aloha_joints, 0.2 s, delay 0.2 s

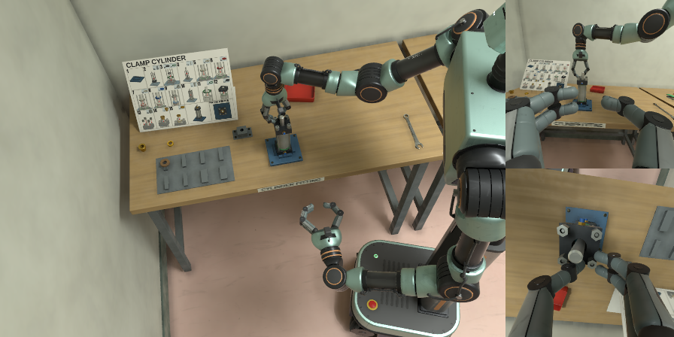R joints 41 2 55 2 -96 -32, 622 -260 1040, 0 0 -100, 86 51 0, 13, tips 0 -15 145, 12 15 146, -12 15 147. L joints -11 11 83 114 -73 -20, 422 95 1080, 37 -92 11, -93 -37 0, 29, tips 0 24 129, 12 -23 131, -12 -23 131. Torso joints 943. Base. Camera 371 761 2317, 19 -52 -84, -97 -21 -9
[-0.187, 0.191, 1.457, 1.982, -1.266, -0.352, 0.23, 0.000, 0.024, 0.129, 0.012, -0.023, 0.131, -0.012, -0.023, 0.131, 0.716, 0.042, 0.966, 0.029, -1.682, -0.559, 0.11, 0.000, -0.015, 0.145, 0.012, 0.015, 0.146, -0.012, 0.015, 0.147, 0.943, 0.000, 0.000, 0.000]

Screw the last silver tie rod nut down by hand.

[-0.187, 0.191, 1.458, 1.982, -1.266, -0.352, 0.23, 0.000, 0.024, 0.129, 0.012, -0.022, 0.131, -0.012, -0.023, 0.130, 0.724, 0.044, 0.953, 0.030, -1.676, -1.269, 0.11, 0.000, -0.016, 0.145, 0.012, 0.015, 0.146, -0.012, 0.016, 0.147, 0.943, 0.000, 0.000, 0.000]
